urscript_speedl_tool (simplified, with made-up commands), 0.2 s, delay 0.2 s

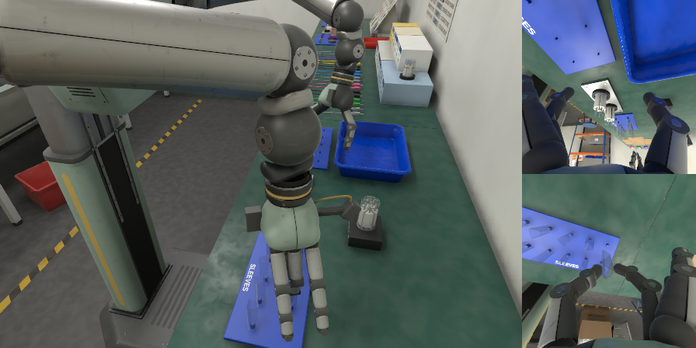R 30 418 319, 2 99 -10, 16 -10 -98, 15, tips 0 -18 145, 23 92 138, 0 14 146, -23 92 138. L 170 462 818, -22 93 -30, 80 0 -60, 105, tips 0 62 145, 23 -102 129, 0 -61 147, -23 -102 129. Base. Camera 568, -2 58 81, 100 3 0

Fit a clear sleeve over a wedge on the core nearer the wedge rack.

right: speedl(in_tool([0.049, -0.185, -0.020, 0.00, 0.00, 0.03]), a=5)
right: rq_move(255)
right: set_thumb([0.000, 0.000, 0.000])
right: set_index([0.000, 0.000, 0.000])
right: set_middle([0.000, 0.000, 0.000])
right: set_ring([0.000, 0.000, 0.000])
left: speedl(in_tool([0.000, 0.000, 0.000, 0.00, 0.00, 0.00]), a=5)
left: rq_move(41)
left: set_thumb([0.000, 0.000, 0.000])
left: set_index([0.000, 0.000, 0.000])
left: set_middle([0.000, 0.000, 0.000])
left: set_ring([0.000, 0.000, 0.000])
set_base([0.000, 0.000, 0.00])
